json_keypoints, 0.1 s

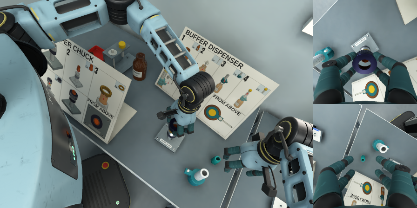R 519 -227 200, 0 0 -100, -83 56 0, 49, tips 19 -33 131, 19 32 131, -19 33 131, -19 -33 131. L 439 -23 140, 0 0 -100, 11 99 0, 34, tips 19 25 130, 19 -26 130, -19 -25 130, -19 24 130. Base. Camera 196 -196 695, 32 42 -85, 89 -44 12
{"right": {"points": [519.3, -226.7, 319.8, 548.0, -245.9, 199.8, 490.8, -207.1, 199.8], "thumb": [18.9, -32.9, 130.7], "index": [18.6, 32.4, 131.2], "middle": [-18.6, 32.6, 131.4], "ring": [-18.6, -32.8, 131.4]}, "left": {"points": [439.7, -23.8, 259.6, 442.1, 3.4, 139.7, 436.1, -50.3, 139.5], "thumb": [19.2, 24.5, 129.9], "index": [18.6, -25.8, 130.5], "middle": [-18.6, -25.0, 130.4], "ring": [-18.6, 24.2, 130.3]}, "base": [0.0, 0.0, 0.000]}

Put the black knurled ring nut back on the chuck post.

{"right": {"points": [519.0, -226.2, 319.9, 547.7, -245.7, 199.9, 490.4, -206.9, 199.8], "thumb": [18.9, -33.1, 130.9], "index": [18.6, 32.3, 131.3], "middle": [-18.6, 32.5, 131.4], "ring": [-18.6, -32.7, 131.5]}, "left": {"points": [439.5, -23.4, 249.0, 441.7, -3.7, 129.1, 437.4, -42.6, 129.0], "thumb": [18.3, 4.0, 123.1], "index": [18.6, 7.1, 116.5], "middle": [-18.6, 6.9, 116.5], "ring": [-18.6, -7.3, 117.1]}, "base": [-0.1, 0.1, 0.000]}
